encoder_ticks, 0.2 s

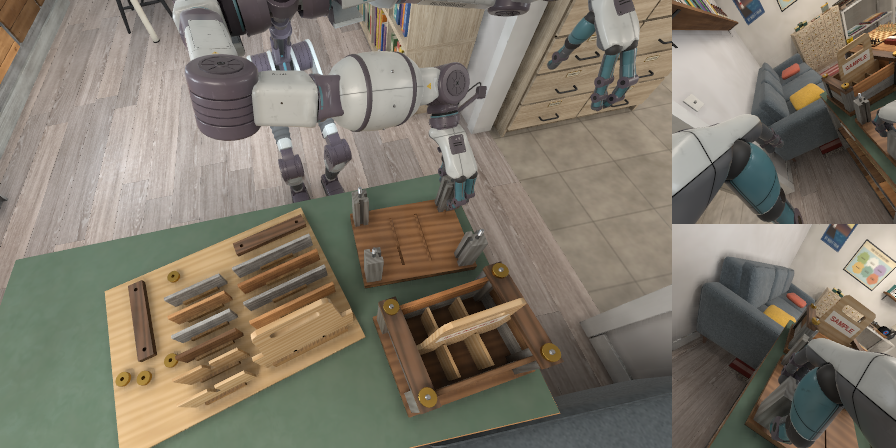R joints 137 3 -104 98 61 -85 107, 712 233 841, 3 -1 -100, 99 -13 3, 51, tips 21 22 153, 33 94 154, 9 94 154. L joints 83 71 -13 110 71 -94 24, 679 498 1046, 0 1 -100, -100 -1 0, 119, tips 21 14 152, 30 -130 154, 6 -130 154. Torso joints 279. Camera 1088 -155 1523, -49 11 -86, 34 94 -7
3602,2082,868,3163,2738,1076,3260,51,21,22,153,33,94,154,9,94,154,2995,2861,1896,3304,2861,979,2316,119,21,14,152,30,-130,154,6,-130,154,279

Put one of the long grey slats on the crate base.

3608,2084,876,3164,2744,1071,3255,51,21,22,153,34,93,154,9,93,154,2995,2862,1896,3304,2861,979,2316,119,21,14,152,30,-130,154,6,-130,154,279
